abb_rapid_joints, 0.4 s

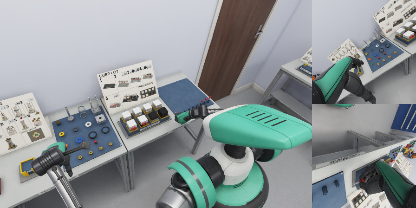R joints 57 57 -64 130 39 -61 -59, 496 -120 88, 85 -19 -49, -13 83 -55, 2, tips 15 38 124, 24 56 126, 6 54 125, -10 43 56, -22 42 51. L joints 68 115 -41 96 112 -73 -11, 369 565 332, -1 0 -100, -100 1 1, 96, tips 15 12 123, 21 -106 124, 4 -106 125, -13 -107 122, -28 -104 102. Torso joints 229. Base. Camera -69 468 1017, 57 -39 -72, -52 -85 6
T_ROB_R: MoveAbsJ [56.9,57.1,-64.3,129.6,39.0,-60.7,-59.4], vmax, fine, tool0;
T_ROB_R: g_MoveTo 2.1;
T_ROB_R: Set_thumb [14.6,37.8,124.1];
T_ROB_R: Set_index [23.7,55.8,125.8];
T_ROB_R: Set_middle [5.9,53.8,125.1];
T_ROB_R: Set_ring [-10.0,43.2,55.7];
T_ROB_R: Set_little [-21.8,41.7,50.6];
T_ROB_L: MoveAbsJ [68.1,115.1,-41.1,96.2,112.1,-73.3,-11.2], vmax, fine, tool0;
T_ROB_L: g_MoveTo 96.0;
T_ROB_L: Set_thumb [15.1,12.0,123.1];
T_ROB_L: Set_index [21.1,-105.7,124.2];
T_ROB_L: Set_middle [4.0,-106.2,125.3];
T_ROB_L: Set_ring [-12.5,-106.9,121.5];
T_ROB_L: Set_little [-28.1,-104.4,102.2];
Set_torso [229.3];
Set_base [0.0,0.0,0.0];

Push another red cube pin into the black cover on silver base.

T_ROB_R: MoveAbsJ [55.4,47.7,-72.6,130.8,17.9,-64.9,-63.2], vmax, fine, tool0;
T_ROB_R: g_MoveTo 0.0;
T_ROB_R: Set_thumb [15.3,48.8,120.8];
T_ROB_R: Set_index [21.9,48.0,122.9];
T_ROB_R: Set_middle [5.9,50.4,123.7];
T_ROB_R: Set_ring [-10.1,43.5,55.6];
T_ROB_R: Set_little [-21.1,40.9,51.2];
